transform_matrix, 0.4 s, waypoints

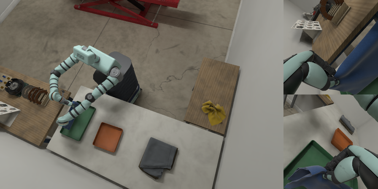R 539 -21 153, 0 0 -100, -7 100 0, 0, tips 11 30 105, 18 40 105, 3 43 107. L 727 20 157, 16 3 -99, -34 94 -3, 0, tips 12 -28 105, 18 -39 104, 3 -40 105. Base. Camera 474 909 1580, -25 -27 -93, -55 83 -10
right matrix: -0.998 -0.070 -0.001 0.539 -0.070 0.998 -0.003 -0.021 0.001 -0.003 -1.000 0.153; gripper: 0.000; thumb: 0.011 0.030 0.105; index: 0.018 0.040 0.105; middle: 0.003 0.043 0.107
left matrix: -0.928 -0.335 0.161 0.727 -0.335 0.942 0.031 0.020 -0.162 -0.026 -0.987 0.157; gripper: 0.000; thumb: 0.012 -0.028 0.105; index: 0.018 -0.039 0.104; middle: 0.003 -0.040 0.105
base: 0.000 0.000 0.000

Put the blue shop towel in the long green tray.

right matrix: -0.998 -0.069 0.000 0.541 -0.069 0.998 -0.004 -0.022 0.000 -0.004 -1.000 0.143; thumb: 0.017 0.065 0.085; index: 0.015 0.018 0.092; middle: 0.005 0.028 0.098
left matrix: -0.927 -0.337 0.164 0.730 -0.337 0.941 0.033 0.020 -0.165 -0.025 -0.986 0.155; thumb: 0.017 -0.064 0.085; index: 0.014 -0.017 0.092; middle: 0.004 -0.029 0.099
